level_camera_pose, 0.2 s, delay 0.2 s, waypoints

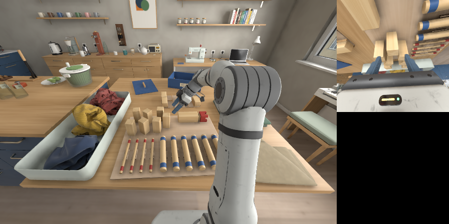R 35 408 586, -58 82 2, -3 0 -100, 67. Base. Head 0 37. Camera 1407, 0 60 80, 100 0 0
R509602396442582502497500400067 B500500500 E500500

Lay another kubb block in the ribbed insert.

R506612396442581502498501400067 B499500500
